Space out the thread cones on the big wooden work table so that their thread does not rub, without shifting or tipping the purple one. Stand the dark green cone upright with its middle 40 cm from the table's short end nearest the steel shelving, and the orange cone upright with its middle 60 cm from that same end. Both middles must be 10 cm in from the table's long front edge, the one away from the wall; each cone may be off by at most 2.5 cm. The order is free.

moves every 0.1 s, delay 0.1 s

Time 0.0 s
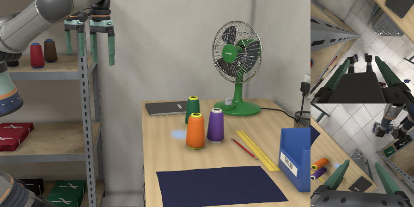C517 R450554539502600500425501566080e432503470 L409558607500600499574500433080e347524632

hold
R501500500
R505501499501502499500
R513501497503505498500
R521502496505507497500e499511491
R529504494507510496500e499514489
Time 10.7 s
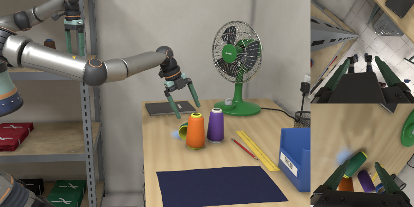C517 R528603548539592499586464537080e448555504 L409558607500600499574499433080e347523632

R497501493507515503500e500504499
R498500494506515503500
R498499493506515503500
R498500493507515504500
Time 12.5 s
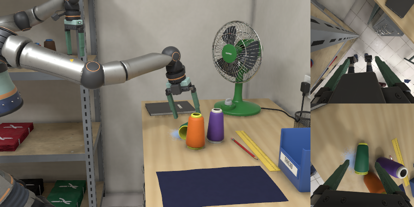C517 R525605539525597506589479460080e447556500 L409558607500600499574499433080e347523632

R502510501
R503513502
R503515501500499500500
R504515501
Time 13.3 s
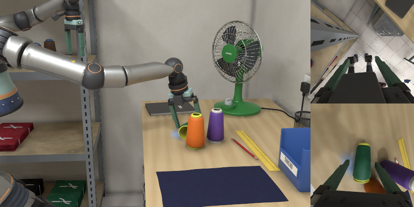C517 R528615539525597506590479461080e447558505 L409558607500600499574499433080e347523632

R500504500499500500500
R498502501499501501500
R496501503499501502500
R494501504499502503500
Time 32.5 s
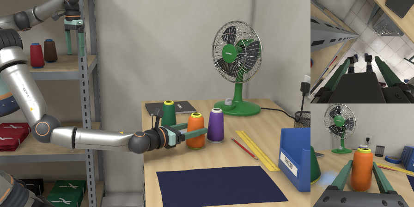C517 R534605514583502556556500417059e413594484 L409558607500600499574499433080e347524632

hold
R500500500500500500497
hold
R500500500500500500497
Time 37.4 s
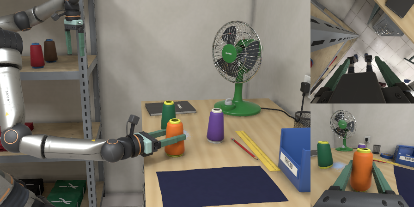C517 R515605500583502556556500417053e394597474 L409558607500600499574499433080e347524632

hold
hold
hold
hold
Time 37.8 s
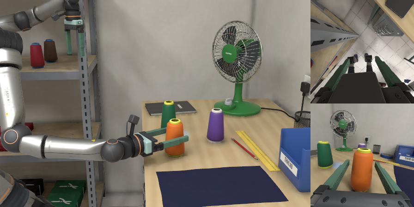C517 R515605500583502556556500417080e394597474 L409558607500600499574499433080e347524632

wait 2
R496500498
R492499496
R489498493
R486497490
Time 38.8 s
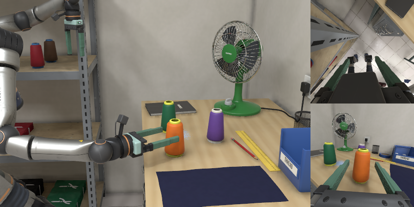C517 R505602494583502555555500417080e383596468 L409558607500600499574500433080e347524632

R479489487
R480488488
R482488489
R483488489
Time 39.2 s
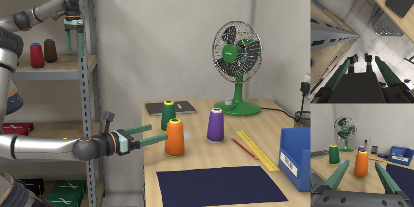C517 R497598489583502555555500417080e376594465 L409558607500600499574500433080e347524632

R485488490
R487489492
R490491494
R493494496
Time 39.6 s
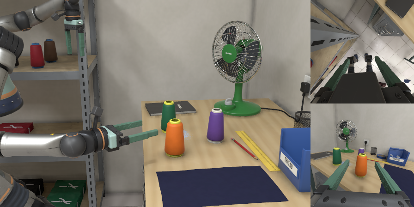C517 R490593485583502555555500417080e369591462 L409558607500600499574500433080e347524632

R496497498
hold
R500500500
hold
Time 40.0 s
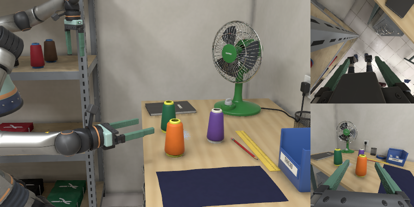C517 R488591484583502555555500417080e367590462 L409558607500600499574499433080e347524632

hold
hold
hold
hold
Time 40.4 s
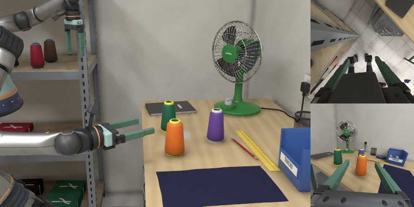C517 R488591483583502555556500417080e367590462 L409558607500600499574499433080e347524632

hold
hold
hold
hold
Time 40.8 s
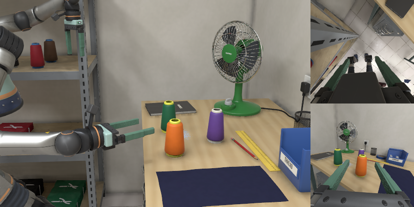C517 R488591483583502556556500417080e367590462 L409558607500600499574499433080e347524632

done
